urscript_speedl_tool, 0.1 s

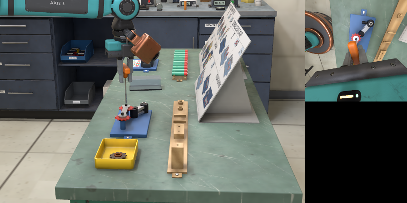R -89 407 1399, 0 100 -1, 96 1 28, 16. Camera 556, 0 33 94, 100 1 0

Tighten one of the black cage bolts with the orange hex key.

speedl(in_tool([0.003, 0.005, -0.001, 0.00, -0.01, -2.08]), a=5)
rq_move(255)
